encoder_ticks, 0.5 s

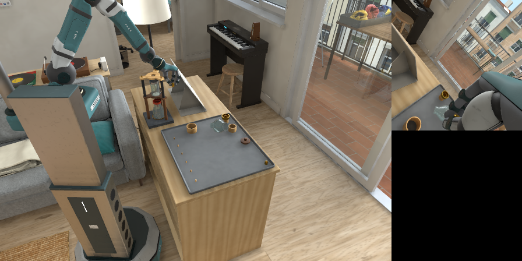R joints 55 28 124 -12 -1, 366 -416 382, 2 -5 -100, 58 -82 5, 1, tips 17 36 124, 22 46 123, 4 59 126. Torso joints 914. Base. Camera -968 -638 1094, 79 6 -62, 5 -100 -4
2677,2367,3457,1914,2041,1,17,36,124,22,46,123,4,59,126,914,0,0,2048

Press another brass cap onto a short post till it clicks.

2543,2353,3403,1984,2047,0,17,53,118,19,39,120,4,44,119,914,0,0,2048
